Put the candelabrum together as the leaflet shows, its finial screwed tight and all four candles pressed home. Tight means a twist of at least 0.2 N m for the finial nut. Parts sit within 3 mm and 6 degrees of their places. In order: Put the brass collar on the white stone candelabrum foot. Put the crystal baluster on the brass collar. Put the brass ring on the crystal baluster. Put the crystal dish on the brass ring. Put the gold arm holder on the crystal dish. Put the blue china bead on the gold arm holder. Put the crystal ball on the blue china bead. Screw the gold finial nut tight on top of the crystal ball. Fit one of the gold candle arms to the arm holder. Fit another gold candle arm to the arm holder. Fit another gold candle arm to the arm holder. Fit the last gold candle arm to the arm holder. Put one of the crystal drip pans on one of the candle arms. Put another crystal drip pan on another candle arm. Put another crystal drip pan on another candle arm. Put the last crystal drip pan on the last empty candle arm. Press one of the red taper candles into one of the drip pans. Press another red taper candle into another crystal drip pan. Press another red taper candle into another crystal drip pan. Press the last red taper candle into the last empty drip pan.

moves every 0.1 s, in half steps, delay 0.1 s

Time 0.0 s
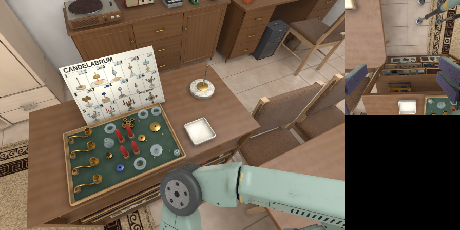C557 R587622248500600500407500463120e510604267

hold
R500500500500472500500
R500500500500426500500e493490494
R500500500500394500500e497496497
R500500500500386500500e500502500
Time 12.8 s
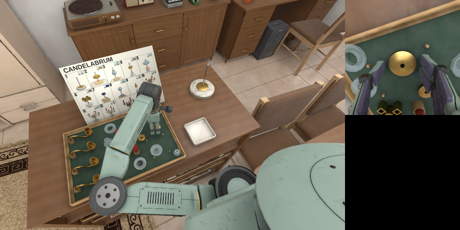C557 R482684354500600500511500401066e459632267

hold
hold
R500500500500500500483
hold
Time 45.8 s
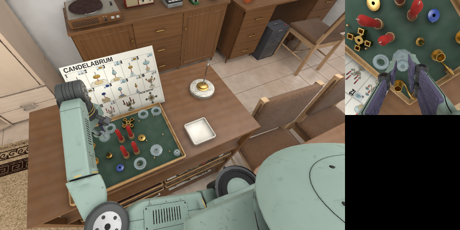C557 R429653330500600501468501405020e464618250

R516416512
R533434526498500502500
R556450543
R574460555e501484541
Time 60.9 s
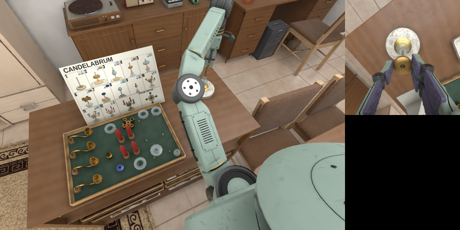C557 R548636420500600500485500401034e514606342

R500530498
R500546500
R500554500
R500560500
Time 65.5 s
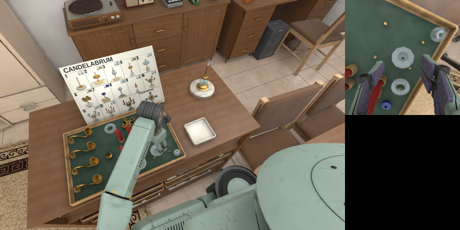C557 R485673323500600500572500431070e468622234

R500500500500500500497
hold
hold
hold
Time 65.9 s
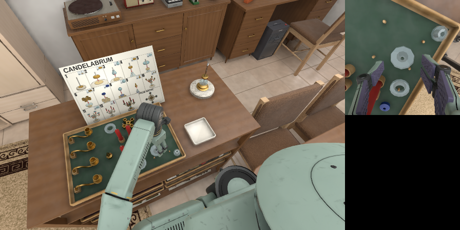C557 R485673322500600500573500431069e468622234

hold
R500526500
R500548500
R500554500
R500544500
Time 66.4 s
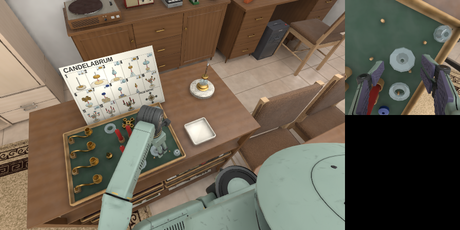C557 R485679322500600500573500431070e467625234

R500528500
R500512500
R500502500
hold
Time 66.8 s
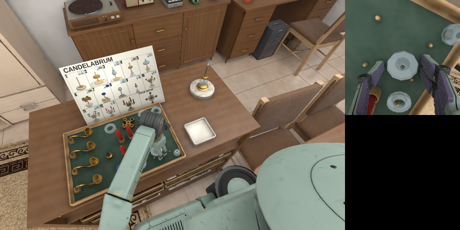C557 R485684322500600500573500431069e467627234

R500500500500500500483
hold
hold
hold
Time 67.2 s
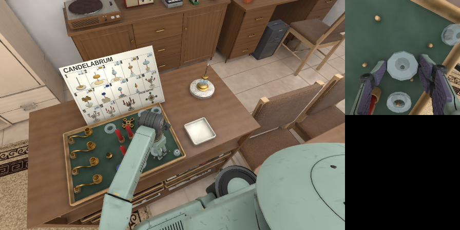C557 R485685322500600500573500431057e467627234

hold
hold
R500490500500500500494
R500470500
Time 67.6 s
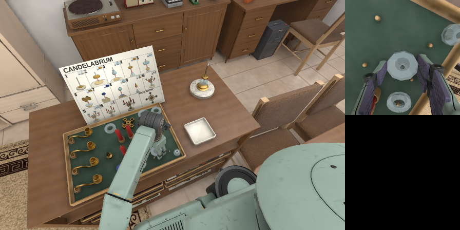C557 R485684322500600500572500431056e467627234

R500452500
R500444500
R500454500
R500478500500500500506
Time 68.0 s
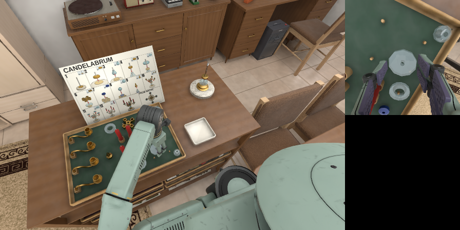C557 R485674323500600501573500431057e468622234

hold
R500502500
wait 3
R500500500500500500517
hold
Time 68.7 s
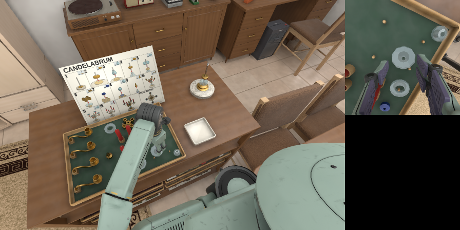C557 R485673323500600501572500431054e468622234

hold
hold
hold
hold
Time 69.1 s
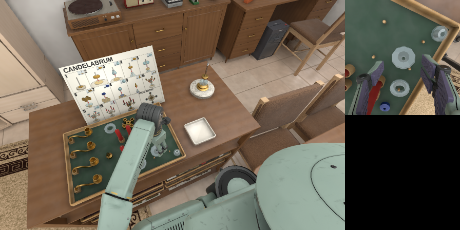C557 R485673322500600501572500431070e468622234

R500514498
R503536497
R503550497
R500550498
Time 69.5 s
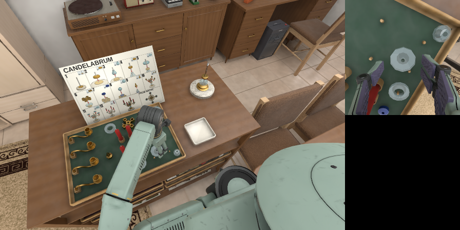C557 R485679322500600500572500431070e467625233

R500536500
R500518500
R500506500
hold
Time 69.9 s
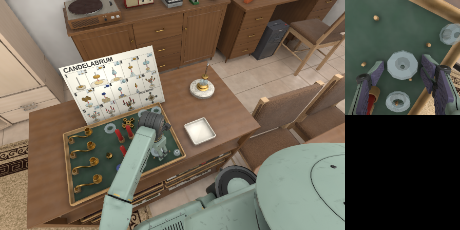C557 R485684322500600500572500431070e467627233

hold
R500500500500500500483
hold
hold
hold
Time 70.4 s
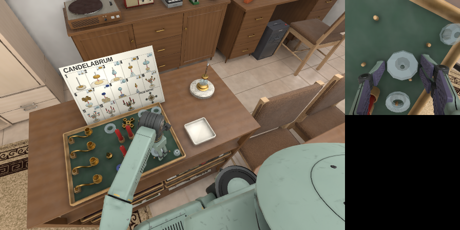C557 R485684322500600500572500431059e467627233

hold
R500500500500500500494
hold
hold
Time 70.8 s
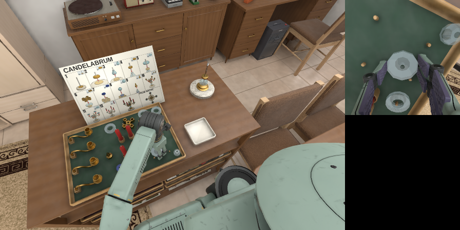C557 R485684322500600500572500431056e467627233

R500490500
R500470500
R500452500
R500444500
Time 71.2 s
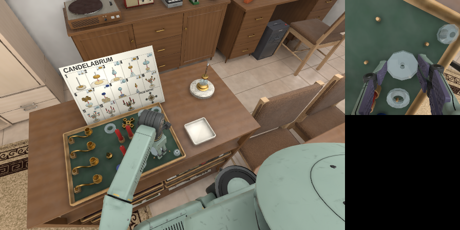C557 R485679322500600501572500431056e468625233

R500456500
R500476500
hold
hold
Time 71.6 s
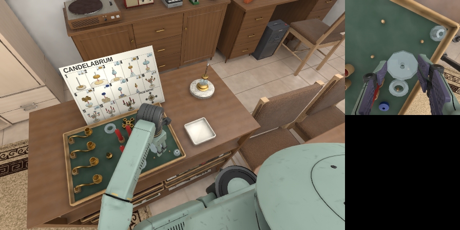C557 R486673322500600500572500431056e468622233

hold
hold
R514490521
R527478543
R543468567
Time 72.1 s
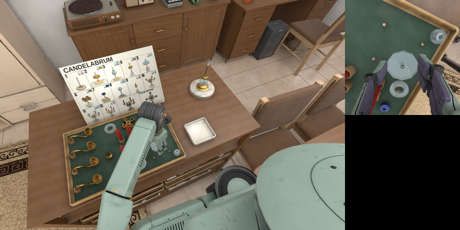C557 R488671326500600500573500431056e467620238

R552460581
R556456588
R560454591e492478619
R560456591e498486620
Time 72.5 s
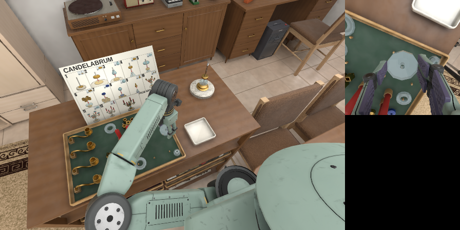C557 R499662344500600500573500431056e465612261

R560458591e509480615
R558456589e516484612
R560454589e519496617
R558456591e531490611
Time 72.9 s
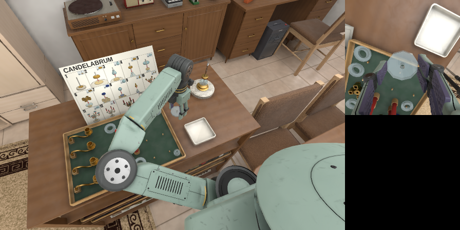C557 R511653362500600500572500431056e467609285

R558458591
R556458588
R558456589
R558456591
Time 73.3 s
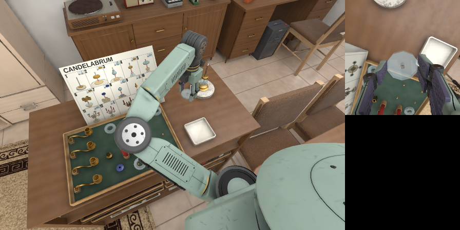C557 R523644381500600500572499431056e478604306

R556456588
R556456590
R556458590
R559462593
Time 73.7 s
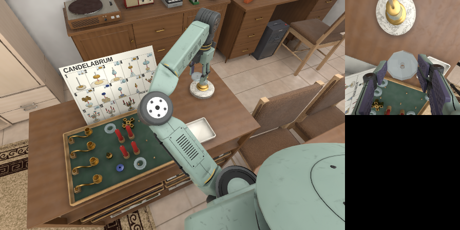C557 R535635400501600499572499431056e494601324

R560466591
R553478583
R542490571
R527508547
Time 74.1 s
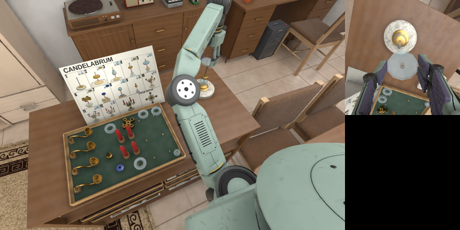C557 R546630417500600499573499431056e514602339

R511518523
R499522506
R496522501
R498520500
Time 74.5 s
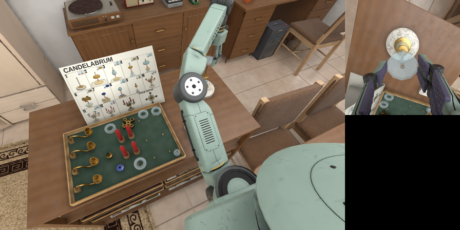C557 R548634420500600501573500431056e515604341

R500518500
R500510500
hold
hold
